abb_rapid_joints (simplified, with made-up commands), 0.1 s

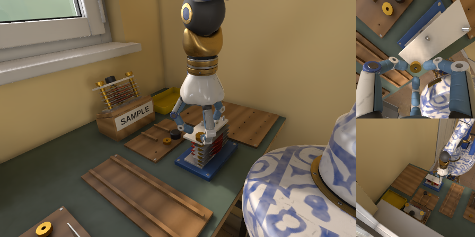R joints -54 15 -55 138 23 35 143, 357 18 101, 0 0 -100, -95 -31 0, 35, tips 0 -26 132, 23 13 132, -22 13 132. Torso joints 505. Base. Camera 149 348 365, 56 -67 -49, -78 -62 -5
MoveAbsJ [-54.4,15.4,-55.4,137.8,22.6,35.3,143.1], v10, fine, tool0;
g_MoveTo 35.5;
Set_thumb [0.0,-25.6,132.2];
Set_index [22.5,12.7,132.5];
Set_middle [-22.1,13.3,132.4];
Set_torso [505.0];
Set_base [0.0,0.0,0.0];

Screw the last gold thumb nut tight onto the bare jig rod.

MoveAbsJ [-55.2,12.3,-56.2,135.5,16.9,38.7,138.8], v150, fine, tool0;
g_MoveTo 35.7;
Set_thumb [0.0,-25.5,132.2];
Set_index [22.5,12.5,132.4];
Set_middle [-22.4,13.3,132.4];
Set_base [-0.2,0.0,0.0];
